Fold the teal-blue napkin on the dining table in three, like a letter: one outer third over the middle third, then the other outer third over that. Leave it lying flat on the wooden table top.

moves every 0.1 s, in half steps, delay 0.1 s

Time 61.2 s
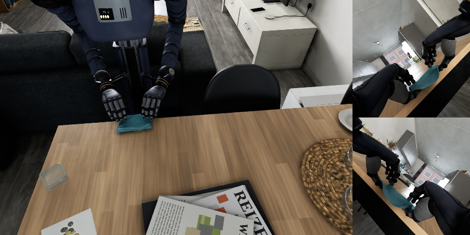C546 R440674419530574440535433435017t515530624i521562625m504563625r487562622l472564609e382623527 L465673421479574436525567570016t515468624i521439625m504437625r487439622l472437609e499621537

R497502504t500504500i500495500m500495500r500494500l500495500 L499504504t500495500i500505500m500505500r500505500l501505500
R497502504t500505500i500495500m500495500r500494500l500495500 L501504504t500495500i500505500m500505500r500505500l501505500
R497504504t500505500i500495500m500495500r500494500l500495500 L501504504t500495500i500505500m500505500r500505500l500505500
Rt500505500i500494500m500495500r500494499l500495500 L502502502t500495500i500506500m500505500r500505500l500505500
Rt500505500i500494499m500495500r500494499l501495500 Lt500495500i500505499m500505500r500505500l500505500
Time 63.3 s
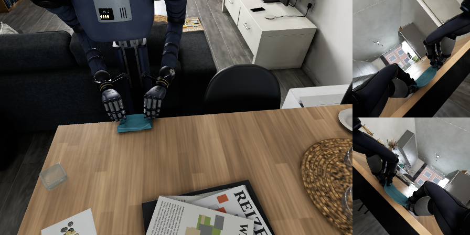C546 R439675420530574440535433435000t514541625i521551626m504549626r487547621l472549609e382623527 L466675422479574436525567570000t514459625i522448626m504449626r487453622l472451609e498621538

hold
hold
hold
hold
hold
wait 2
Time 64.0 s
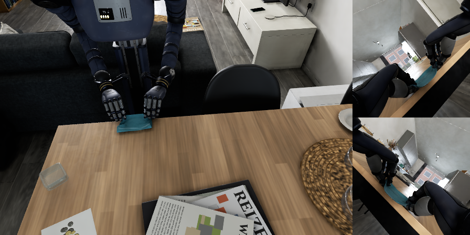C546 R439675420530574440535433435000t514541625i521551626m504549626r487547621l472549609e382623527 L466675422479574436525567570000t514459625i522448626m504449626r487453622l472451609e498621538

hold
hold
hold
R500496498512500500500 L500496498512498500500
R499492494524500501500 L501492494524498501500
R499490492528500502500 L503488492530500502500
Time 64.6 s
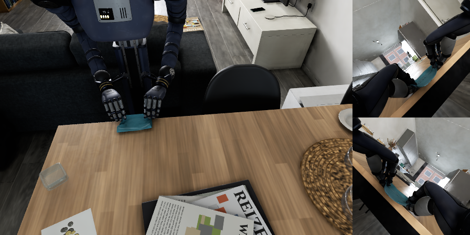C546 R439674420530576443535435432000t514541625i521551626m504549626r487547621l472549609e380623527 L466674422479576439524565572000t514459625i522448626m504449626r487453622l472451609e501621537

R499488492530500502500 L503488490532500502500
R499488490532500502500e446526454 L503488490532500502500e626516423
R499488490534500503500e451532445 L503488490534500503500e605516414
R498488486534500503500e468534441 L504490488534500503500e581516412
R498490484534500503500t502514495 L502490486534500503500e558516413
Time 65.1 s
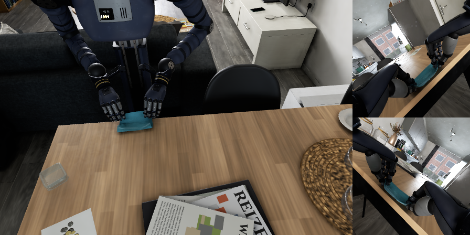C546 R439672418528590467536458417000t514541625i521551626m504549626r487547621l472549609e367629516 L466672420477590464523541588000t514459625i522448626m504449626r487453622l472451609e533625520

R500492482536500503500 L502492482534500503500
R503492480536500503500 L503492480534500503500
R501494478534500503500 L503496480534500503500
R501498478534500503500 L501498478534500503500
R501502478532498502500 L501500478534502503500
